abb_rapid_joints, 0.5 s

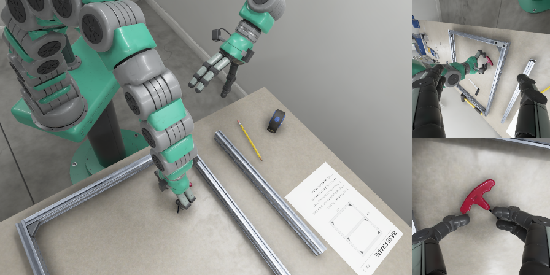R joints 27 8 -10 25 23 19 -6, 543 -378 1, 1 0 -100, 91 -42 1, 38, tips 0 -27 130, 12 25 131, -12 31 129. L joints -53 12 22 7 9 36 -93, 565 -174 255, -27 -61 -75, 40 64 -66, 126, tips 0 75 145, 12 -74 147, -12 -74 147. Camera 652 -673 786, -9 55 -83, 94 31 11
T_ROB_R: MoveAbsJ [26.7,8.2,-10.3,25.1,22.9,18.6,-5.9], vmax, fine, tool0;
T_ROB_R: g_MoveTo 38.1;
T_ROB_R: Set_thumb [0.0,-26.9,129.6];
T_ROB_R: Set_index [11.5,25.3,130.5];
T_ROB_R: Set_middle [-11.5,31.4,128.6];
T_ROB_L: MoveAbsJ [-53.5,12.1,21.7,6.7,8.7,35.9,-93.1], vmax, fine, tool0;
T_ROB_L: g_MoveTo 126.1;
T_ROB_L: Set_thumb [0.0,75.0,145.4];
T_ROB_L: Set_index [11.5,-74.1,146.8];
T_ROB_L: Set_middle [-11.5,-73.8,146.6];

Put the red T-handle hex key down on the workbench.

T_ROB_R: MoveAbsJ [26.8,8.1,-10.4,24.8,22.8,19.0,-5.7], vmax, fine, tool0;
T_ROB_R: g_MoveTo 35.8;
T_ROB_R: Set_thumb [0.0,-27.3,129.8];
T_ROB_R: Set_index [11.5,26.4,130.4];
T_ROB_R: Set_middle [-11.5,25.0,131.2];
T_ROB_L: Set_thumb [0.0,75.3,145.3];
T_ROB_L: Set_index [11.5,-73.8,146.8];
T_ROB_L: Set_middle [-11.5,-73.6,146.9];
